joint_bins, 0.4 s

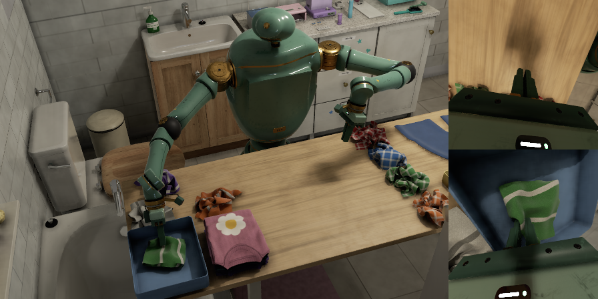R joints 70 56 -45 46 93 -74 -85, 639 -602 35, 48 -2 -88, 88 -5 48, 9. L joints 92 53 -73 125 122 -102 11, 445 164 139, 9 -26 -96, -100 0 -9, 4. Torso joints 237. Base. Camera 1736 -585 1243, -77 16 -62, 26 96 -7

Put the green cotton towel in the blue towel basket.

144 119 125 104 130 103 125 17 128 128 128 128 128 128 128 16 128 128 128 128
